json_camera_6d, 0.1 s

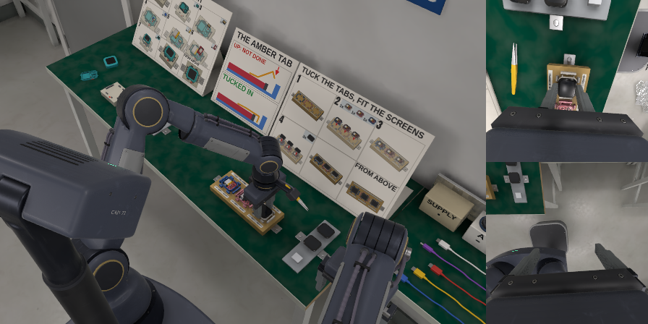R 191 257 833, 0 65 76, 75 51 -43, 110. L 56 127 1256, 0 65 76, -72 53 -45, 35. Camera 1085, 0 -65 -76
{"right": {"position": [0.191, 0.257, 0.833], "rotation": [0.664, -0.568, 0.486, 0.748, 0.509, -0.427], "gripper": 0.110}, "left": {"position": [0.056, 0.127, 1.256], "rotation": [0.695, 0.550, -0.463, -0.719, 0.530, -0.449], "gripper": 0.035}}

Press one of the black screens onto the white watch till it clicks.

{"right": {"position": [0.191, 0.257, 0.832], "rotation": [0.664, -0.569, 0.485, 0.748, 0.508, -0.427], "gripper": 0.110}, "left": {"position": [0.056, 0.124, 1.253], "rotation": [0.695, 0.551, -0.462, -0.719, 0.531, -0.449], "gripper": 0.030}}
